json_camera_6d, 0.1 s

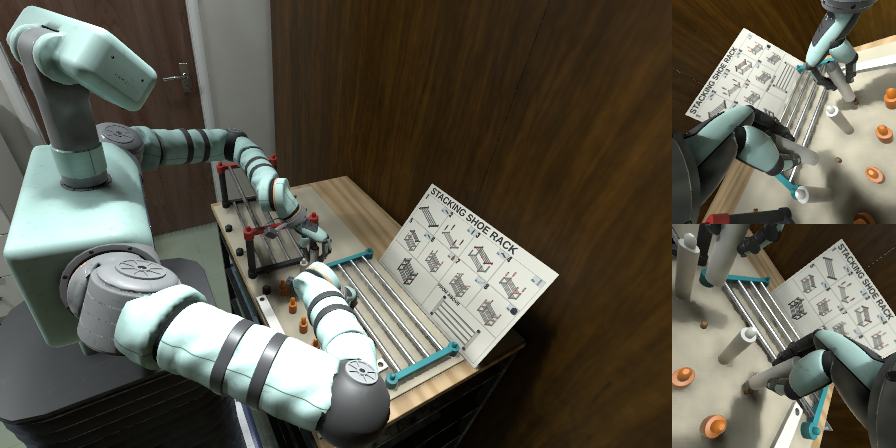R 12 217 844, -7 80 60, 72 -37 58, 14, tips 13 24 104, 20 50 106, 5 51 106. L -55 87 911, -6 80 60, -100 -7 -2, 14, tips 13 -25 104, 20 -51 105, 6 -52 105. Base. Camera 783, 7 -80 -60
{"right": {"position": [0.012, 0.217, 0.844], "rotation": [-0.687, -0.476, 0.549, 0.723, -0.371, 0.583], "gripper": 0.014, "thumb": [0.013, 0.024, 0.104], "index": [0.020, 0.050, 0.106], "middle": [0.005, 0.051, 0.106]}, "left": {"position": [-0.055, 0.087, 0.911], "rotation": [-0.026, 0.599, -0.801, -0.998, -0.066, -0.017], "gripper": 0.014, "thumb": [0.013, -0.025, 0.104], "index": [0.020, -0.051, 0.105], "middle": [0.006, -0.052, 0.105]}, "base": [0.000, 0.000, 0.000]}

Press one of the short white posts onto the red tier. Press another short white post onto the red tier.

{"right": {"position": [0.015, 0.187, 0.849], "rotation": [-0.687, -0.479, 0.547, 0.723, -0.377, 0.578], "gripper": 0.000, "thumb": [0.015, 0.045, 0.097], "index": [0.018, 0.038, 0.101], "middle": [0.005, 0.039, 0.101]}, "left": {"position": [-0.060, 0.036, 0.909], "rotation": [-0.026, 0.598, -0.801, -0.997, -0.069, -0.019], "gripper": 0.000, "thumb": [0.015, -0.046, 0.096], "index": [0.018, -0.040, 0.101], "middle": [0.005, -0.041, 0.101]}, "base": [0.000, 0.000, 0.000]}
